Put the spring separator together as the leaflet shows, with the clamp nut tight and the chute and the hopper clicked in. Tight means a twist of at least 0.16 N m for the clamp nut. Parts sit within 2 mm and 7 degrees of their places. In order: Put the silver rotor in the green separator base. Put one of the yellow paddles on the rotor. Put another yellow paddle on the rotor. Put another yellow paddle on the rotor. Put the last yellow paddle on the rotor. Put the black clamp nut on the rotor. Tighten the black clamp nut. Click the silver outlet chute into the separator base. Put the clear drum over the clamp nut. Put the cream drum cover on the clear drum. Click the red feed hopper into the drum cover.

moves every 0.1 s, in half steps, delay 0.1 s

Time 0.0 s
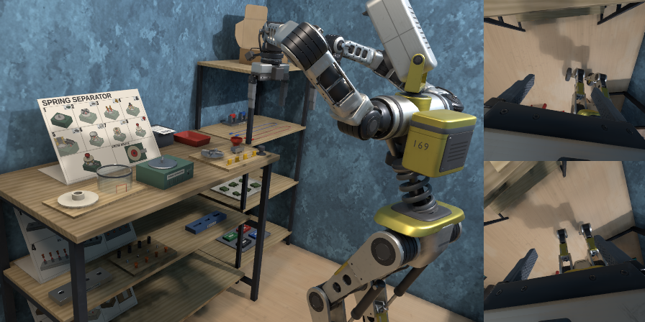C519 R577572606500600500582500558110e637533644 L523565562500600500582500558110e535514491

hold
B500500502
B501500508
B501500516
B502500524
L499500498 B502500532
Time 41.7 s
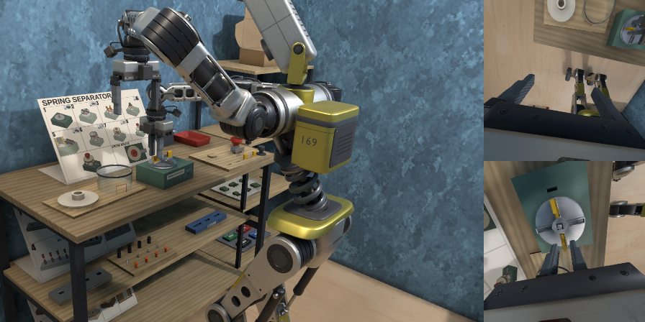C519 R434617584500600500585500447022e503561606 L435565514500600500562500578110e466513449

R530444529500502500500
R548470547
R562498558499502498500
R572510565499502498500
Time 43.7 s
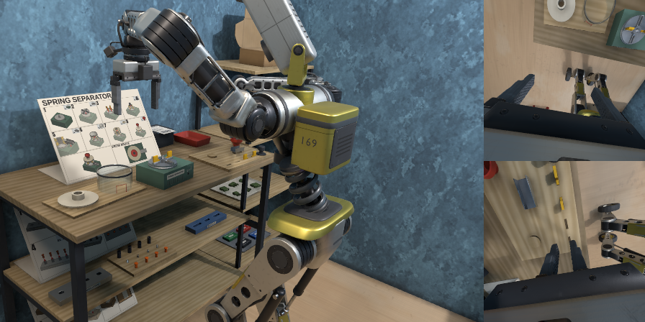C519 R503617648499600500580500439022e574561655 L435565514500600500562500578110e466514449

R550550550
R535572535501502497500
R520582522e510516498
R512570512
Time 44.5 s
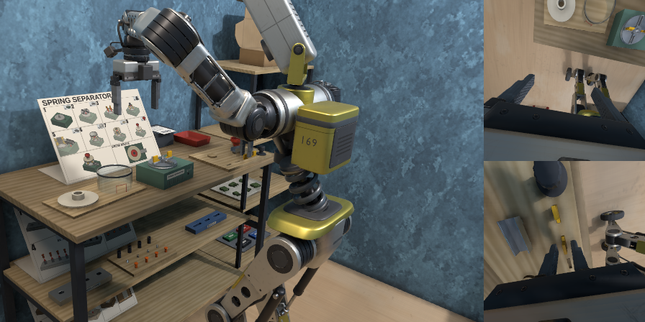C519 R514640659500600500579500439020e584567653 L435565514500600500562500578110e466513449

R498512501
hold
hold
R500500500500500500480
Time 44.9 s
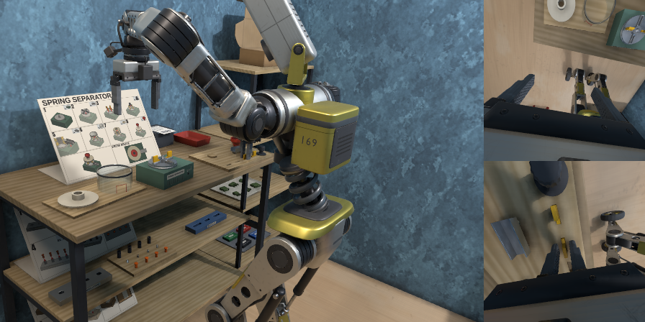C519 R514642659500600500579500439020e583568653 L435565514500600500562500578110e466513449

hold
hold
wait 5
R499494498
R499486498
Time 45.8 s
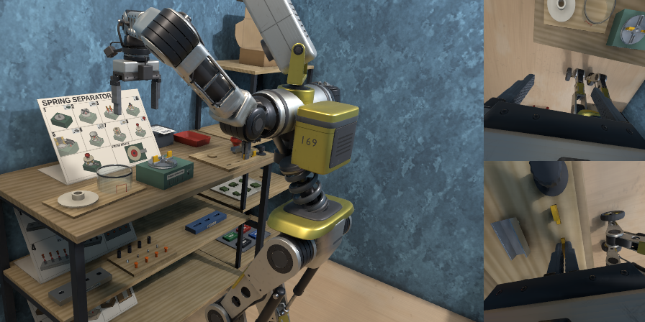C519 R514642659500600500579500439005e583568653 L435565514500600500562500578110e466513449

R500476500
R498466501
R500452500
R500440500
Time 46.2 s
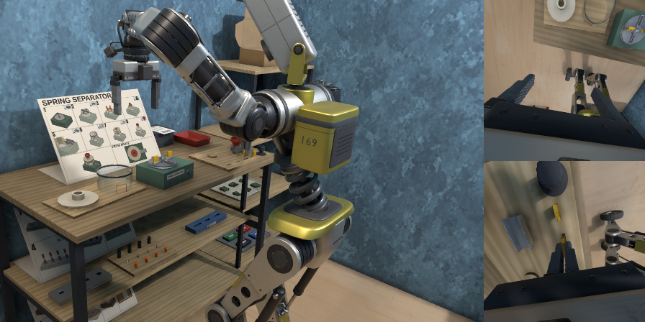C519 R514636659500600500579500439005e584566653 L435565514500600500562500578110e466513449

R500422500
R498414496
R487422484500498500500
R475438472500494500500
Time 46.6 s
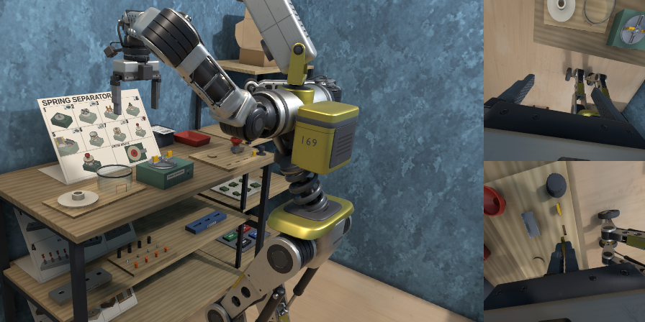C519 R513619658500600500579500439005e586562653 L435565514500600500562500578110e466513449

R474466470499482498500e473484503
R477488471499472498500
R468498466500466500500
R457500455500466500500
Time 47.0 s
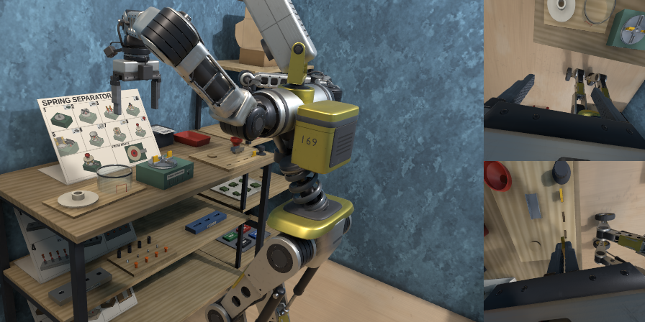C519 R508612651500600500588500452005e580559654 L435565514500600500562500578110e466513449

R453500451500466500500
R454498450500466500500
R454498450499466503500
R453500451498466501500e446494495 Le500502500
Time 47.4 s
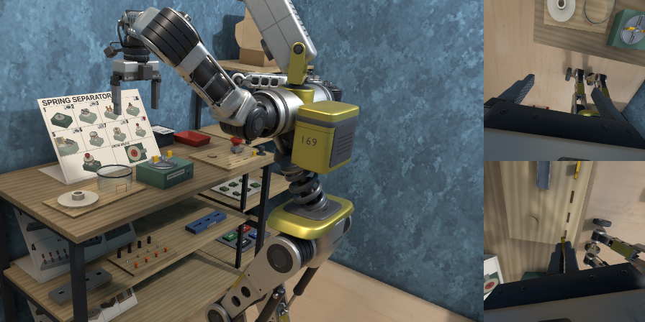C519 R496612639500600500598500479005e567559654 L435565514500600500562500578110e466513449

R453500451500466500500
R452498449500468500500
R453500451500468500500
R454500450500466500500
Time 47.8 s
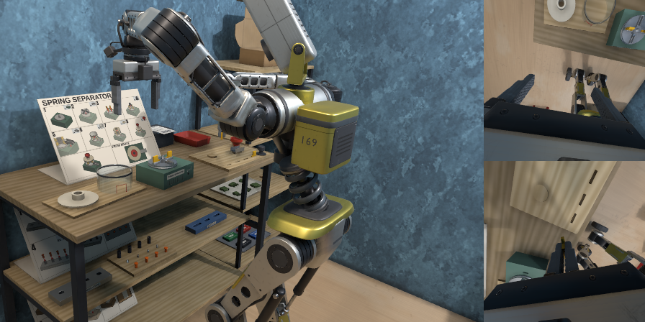C519 R487612630500600500600500501005e557558653 L435565514500600500562500578110e466513449

R454498448498466501500
R454496448499466503500
R454498448501466502500
R454498450500466500500
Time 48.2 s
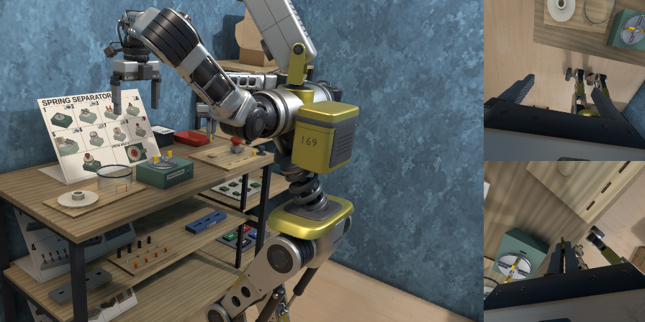C519 R476611617500600500595500530005e541558648 L435565514500600500562500578110e466513449

R454498450500466500500
R456498449500466500500
R454500450500468500500
R453500453501468502500
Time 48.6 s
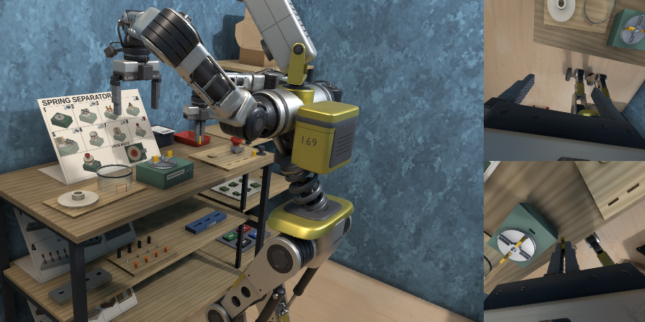C519 R467611607501600500586499551005e532558642 L435565514500600500562500578110e466513449

R453500453501466502500
R453500451500466500500
R453500451498466501500
R453500453498468501500
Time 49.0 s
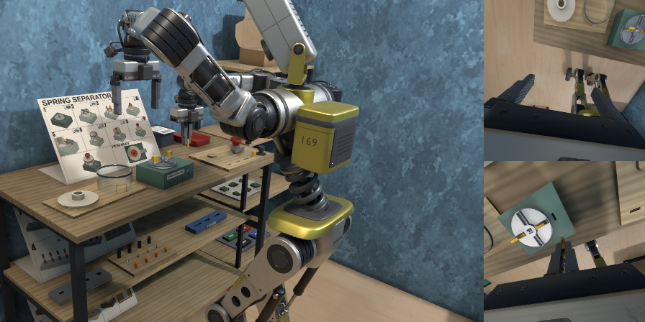C519 R457611597501600500570499571005e521558633 L435565514500600500562500578110e466513449

R463498464501470502500
R473500472501474502500
R480514478501484502500
R484528478
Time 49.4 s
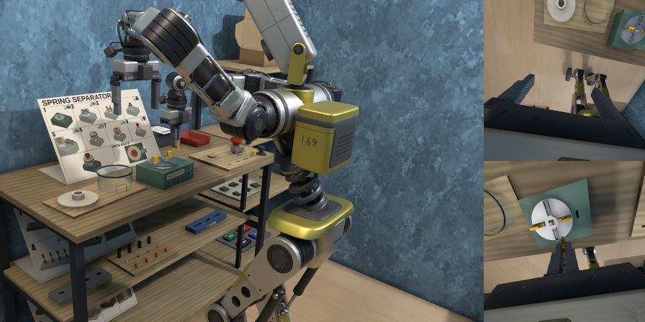C519 R449612589500600500553500585005e512559623 L435565514500600500562500578110e466513449

R487534484
R492536491
R496530495
R497518497
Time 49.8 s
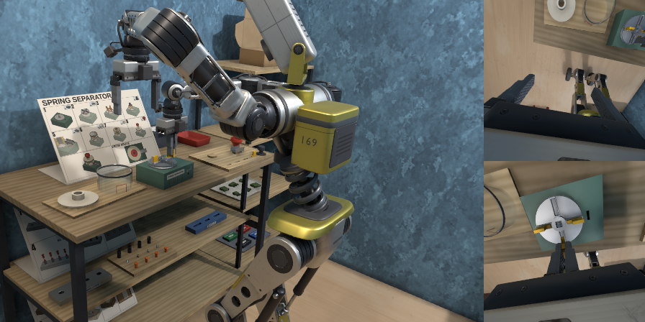C519 R447619586500600500553500585005e510562621 L435565514500600500562500578110e466513449

R497508499
R500502500
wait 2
R500500500
R498502501
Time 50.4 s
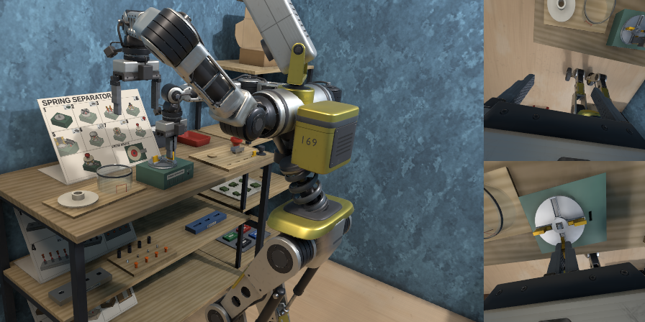C519 R447620586500600500553500585005e510563620 L435565514500600500562500578110e466513449

R498504501
R498508501
R498510501
R500512500
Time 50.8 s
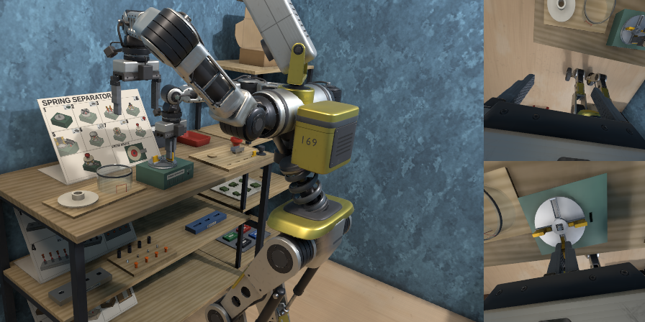C519 R446622586500600500553500585005e510563620 L435565514500600500562500578110e466513449

R500512500
R498510501
R500508500
hold
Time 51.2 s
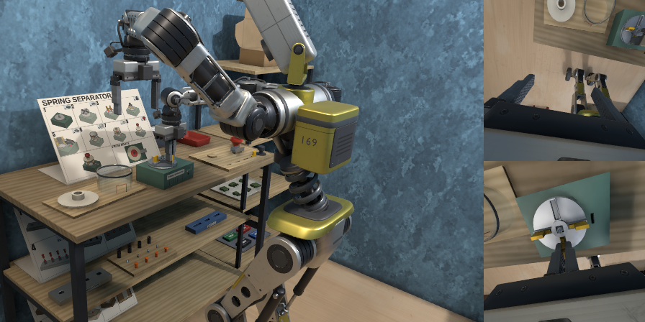C519 R446624586500600500553500585005e510565620 L435565514500600500562500578110e466513449

R500502500
hold
hold
hold
R500500500500500500517
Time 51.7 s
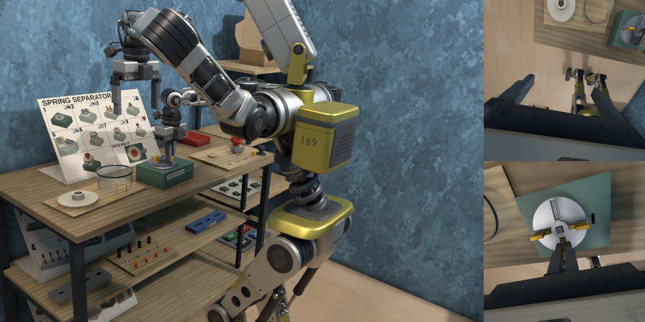C519 R446624586500600500553500585005e510565620 L435565514500600500562500578110e466513449

R502500499
hold
hold
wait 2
R500492500
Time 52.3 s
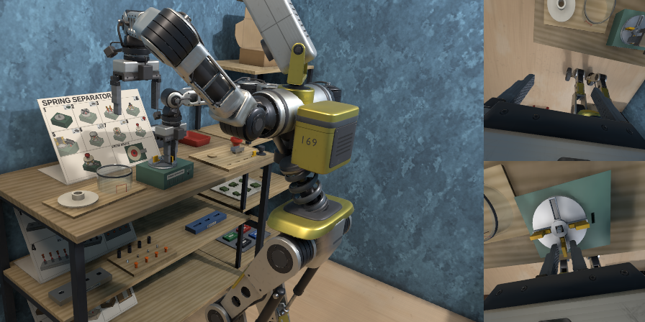C519 R446624586500600500553500585022e510565620 L435565514500600500562500578110e466513449

R499482498
R499466498
R502452499
R509442511
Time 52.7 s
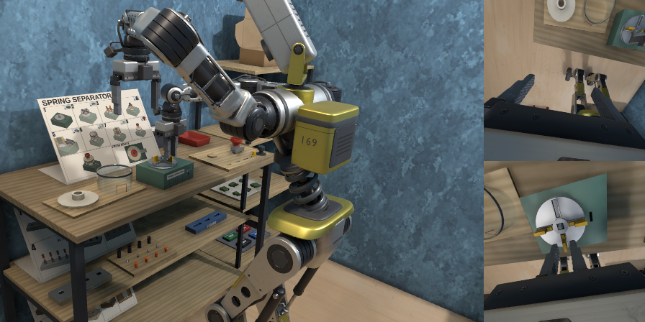C519 R446619586500600500553500585022e510563620 L435565514500600500562500578110e466513449

R518442523499504498500
R527464532499516498500
R532488539500528500500
R539504546500534500500
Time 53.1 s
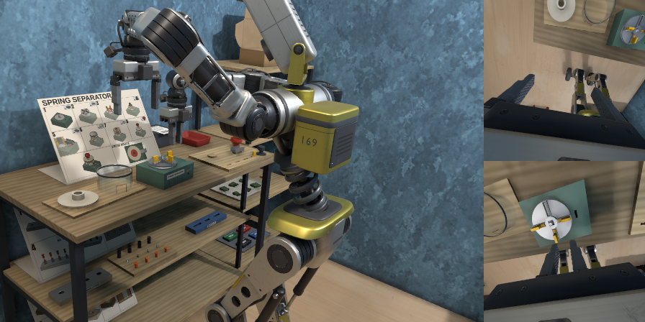C519 R452609592500600500562500578022e515557627 L435565514500600500562500578110e466513449

R547506554500534500500
R553508558499534498500
R553508558499534498500
R551508557500532500500
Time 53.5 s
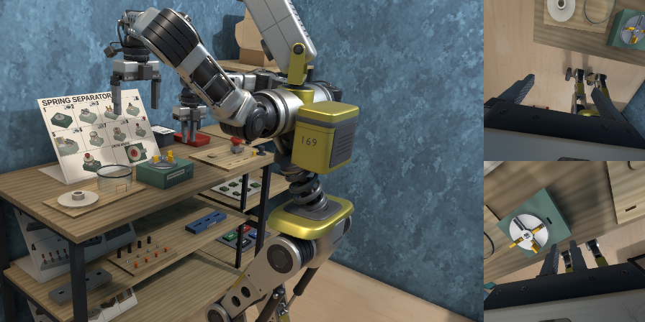C519 R461611603500600500579500562022e523558636 L435565514500600500562500578110e466513449

R551508558500532500500e559496542
R553508558499534498500 Le501502502
R553508558499534498500
R555508557502532499500
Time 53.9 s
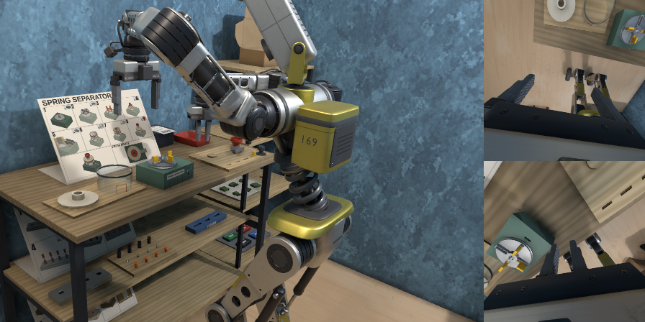C519 R473613615500600499592500540022e537558645 L435566514500600500562500578110e466513449

R555504557502532499500
R555508557500534500500e567498524
R553510558500534500500
R553508558500532500500
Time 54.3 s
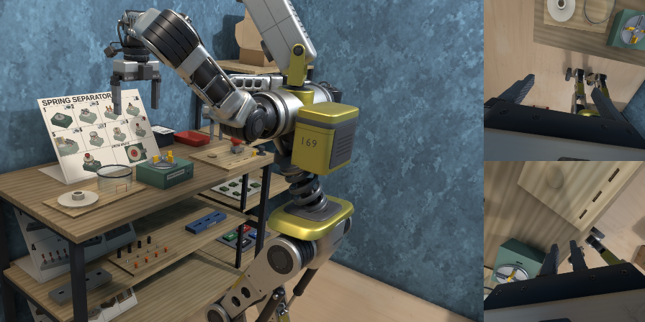C519 R485614628500600500599500516022e551559651 L435565514500600500562500578110e466514449

R553506558499532498500
R553506558499534498500
R551506557500534500500
R551506557500534500500
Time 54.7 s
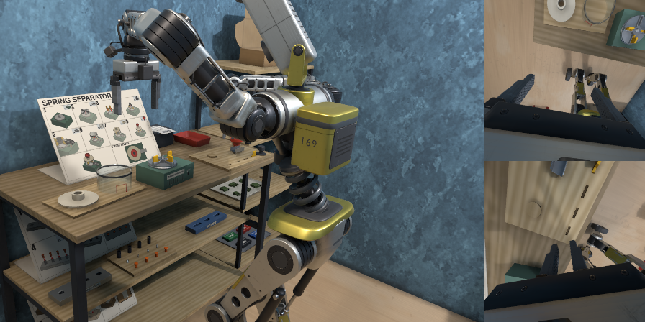C519 R496616641500600499600500490022e565560654 L435565514500600500562500578110e466514449

R551506558500532500500
R553506558502532499500
R552506556502534499500
R552506556499534498500
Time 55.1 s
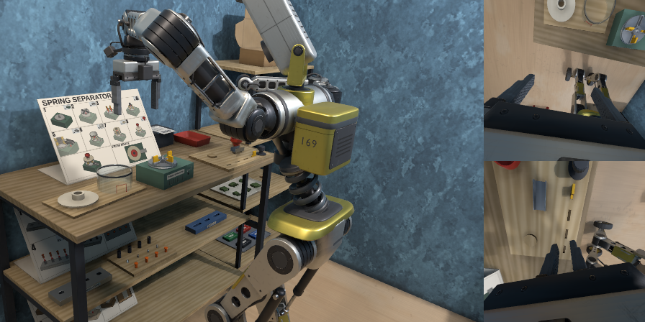C519 R508617653500600500594500466022e579561654 L435565514500600500562500578110e466514449

R550506555500534500500e545494494
R539504544500532500500
R529506531500530500500
R529528531500520500500
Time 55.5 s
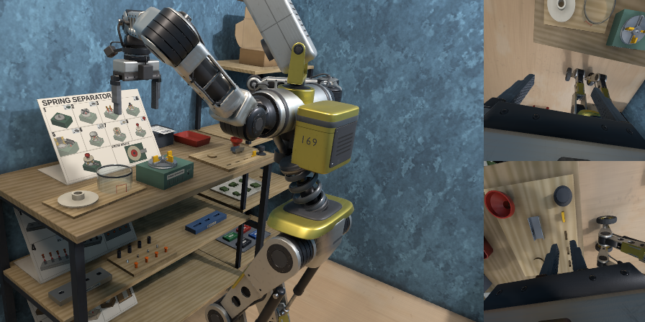C519 R517618664500600500583500444022e588560653 L435565514500600500562500578110e466513449

R531554537
R526576530
R515584520500500500503
R509566511
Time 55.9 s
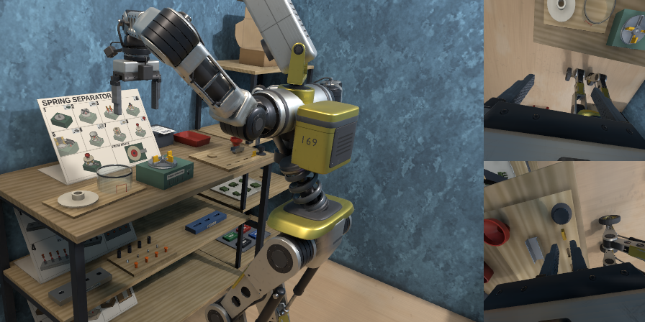C519 R523631670500600499579500439024e592563652 L435565514500600500562500578110e466513449

R504542505502500499495
R503528501
R500522500
R500516500
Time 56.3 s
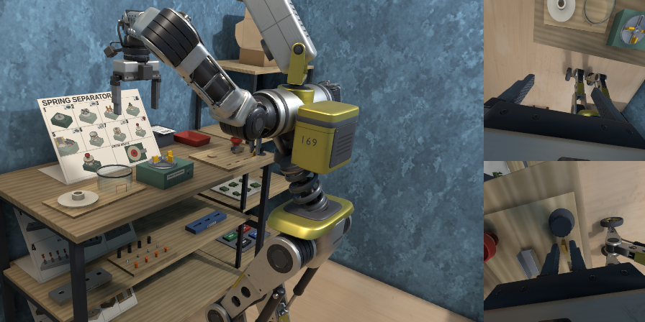C519 R524640671500600500579500439020e591566652 L435565514500600500562500578110e466513449

R500510500
hold
hold
R500500500500500500480
